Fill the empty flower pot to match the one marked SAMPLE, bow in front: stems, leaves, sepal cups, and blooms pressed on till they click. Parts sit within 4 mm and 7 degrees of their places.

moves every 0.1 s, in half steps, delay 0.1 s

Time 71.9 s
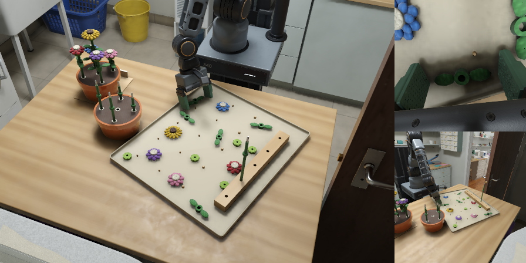C546 R500716503522593472421500439084e515600559

hold
hold
hold
R500500500500500500496
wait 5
R494474499500502500500
R482450495500506500500
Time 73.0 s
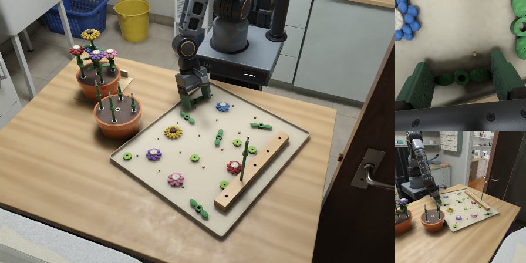C546 R500716503522593472421500439073e515600559

R458436489500516500500
R435434481501526498500
R418434475500532500500
R413438475500534500500
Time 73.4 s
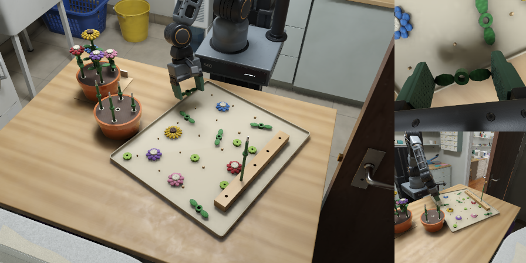C546 R492703501519593470414501448073e517597566

R413442475500536500500
R411444474502536501500
R411442474499534502500
R411444474499532502500
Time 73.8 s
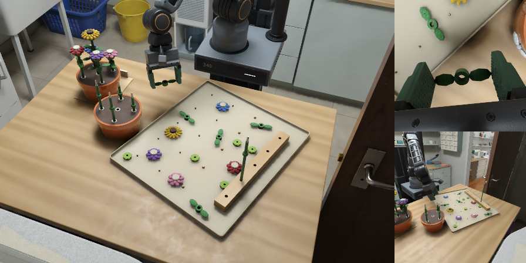C546 R472690495510594466404501473073e514598567

R409446475500530500500
R411450474500528500500
R413460475499526502500
R421474477499520502500
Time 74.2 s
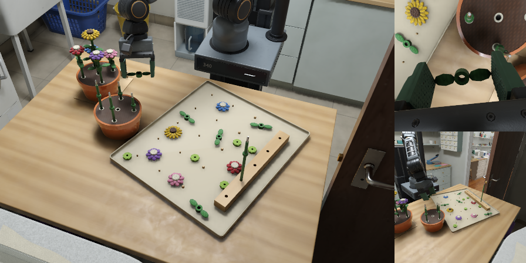C546 R452678490502594465400501496073e508601564

R441500483500512500500
R465522490500506500500
R486522497
R496512498
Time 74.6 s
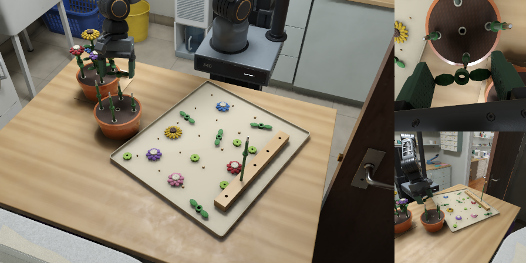C546 R439678486498594465400501507073e500606559

R500506500
R500504500
hold
hold
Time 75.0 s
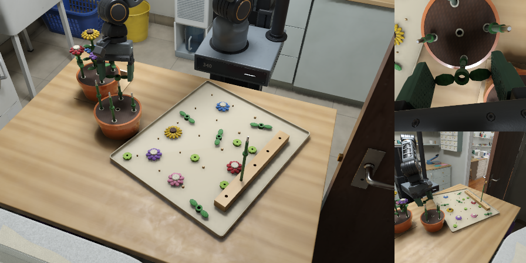C546 R439679486498594465400500507073e499607558

R501508498
R501516498
R500520500
R500520500
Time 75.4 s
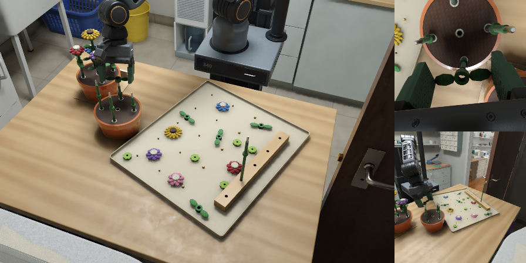C546 R439682486498594465400501507073e499607558

R500518500
R502518501
hold
hold
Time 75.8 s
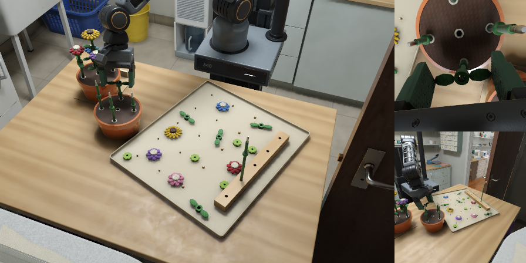C546 R439686486498594465400501507073e498608557

hold
R498500499499502502500
R498502499
R500508500
R500510500
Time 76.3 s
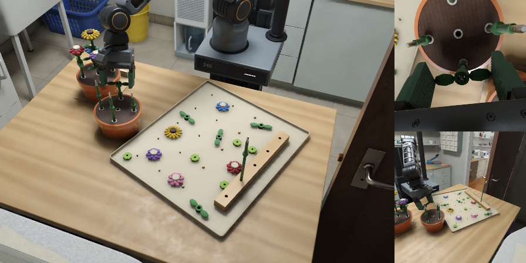C546 R439686486497593464400500508073e498608557

hold
R500502500
hold
hold
R500514500
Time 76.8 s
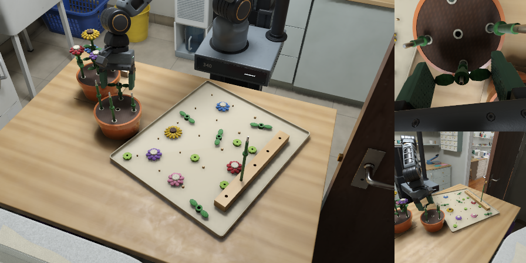C546 R439687486497593464400500508073e498608557

R500528500
R500528500
R500520500500498500517
R500510500
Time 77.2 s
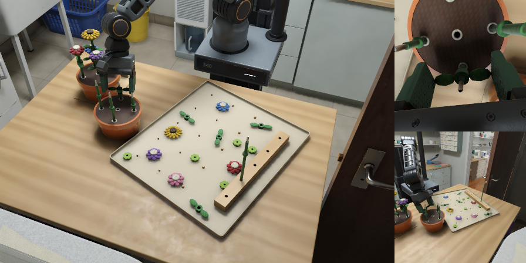C546 R439692486497593464400500507073e497609556

hold
hold
hold
hold
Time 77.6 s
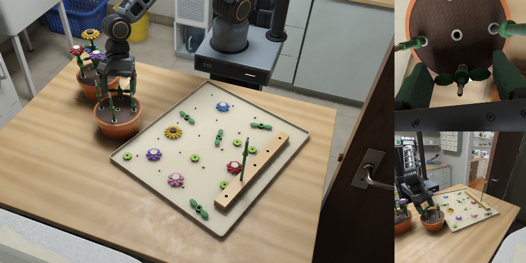C546 R439693486497593464400500507085e497610556

hold
hold
R500476500
R503450499
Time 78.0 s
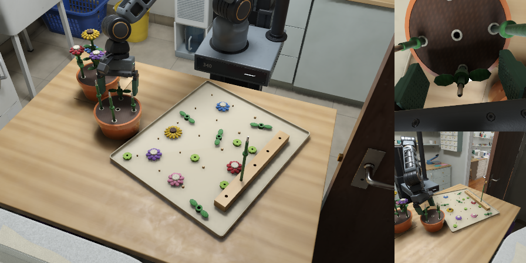C546 R439691486497593465400500507090e497609556

R514436499500498500500
R531436497501494498500
R561450492500486500500
R588466489497478501492
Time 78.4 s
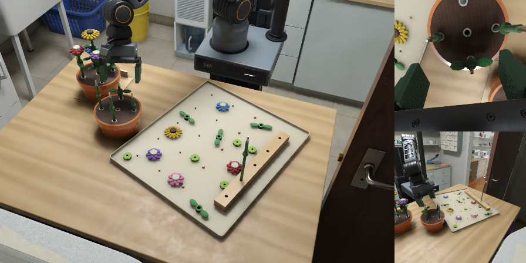C546 R446678485499593464400500501090e504604560

R602482488496474500500
R604492489496472498483
R607502488496468498500
R607510488496466498480
